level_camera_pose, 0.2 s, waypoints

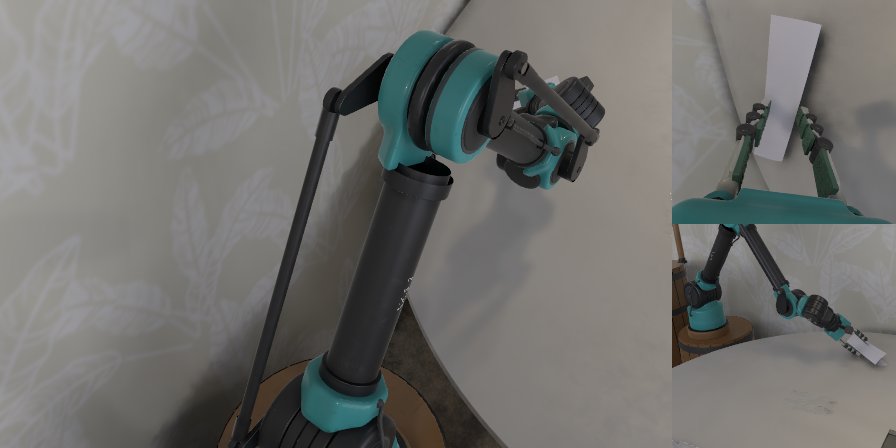R 178 1030 943, -21 71 67, 21 71 -68, 41. Camera 1810, -13 81 57, 99 16 0
R545757486479571567521571432041

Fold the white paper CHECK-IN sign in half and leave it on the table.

R546756481480573565522568430041
